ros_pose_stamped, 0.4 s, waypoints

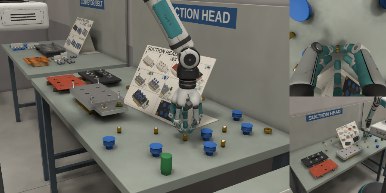R 554 -326 53, 0 0 -100, 0 100 0, 29, tips 0 -23 146, 22 -7 147, 13 18 147, -13 18 147, -22 -7 147. Base. Camera -155 -1167 526, 51 80 -31, 84 -54 0
pose: {position: {x: 0.5536, y: -0.3264, z: 0.0529}, orientation: {x: 0.000, y: -1.000, z: 0.000, w: 0.000}}
gripper: {position: 0.0295}
thumb: {thumb_x: 0.0000, thumb_y: -0.0228, thumb_z: 0.1464}
index: {index_x: 0.0220, index_y: -0.0071, index_z: 0.1465}
middle: {middle_x: 0.0134, middle_y: 0.0184, middle_z: 0.1465}
ring: {ring_x: -0.0135, ring_y: 0.0182, ring_z: 0.1467}
little: {little_x: -0.0220, little_y: -0.0071, little_z: 0.1465}
base: {forward: 0.0000, left: 0.0000, turn_left: 0.000}

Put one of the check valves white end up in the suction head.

pose: {position: {x: 0.5530, y: -0.3259, z: 0.0271}, orientation: {x: 0.000, y: -1.000, z: 0.000, w: 0.000}}
gripper: {position: 0.0293}
thumb: {thumb_x: 0.0000, thumb_y: -0.0223, thumb_z: 0.1457}
index: {index_x: 0.0223, index_y: -0.0069, index_z: 0.1464}
middle: {middle_x: 0.0139, middle_y: 0.0183, middle_z: 0.1464}
ring: {ring_x: -0.0138, ring_y: 0.0184, ring_z: 0.1466}
little: {little_x: -0.0223, little_y: -0.0069, little_z: 0.1464}
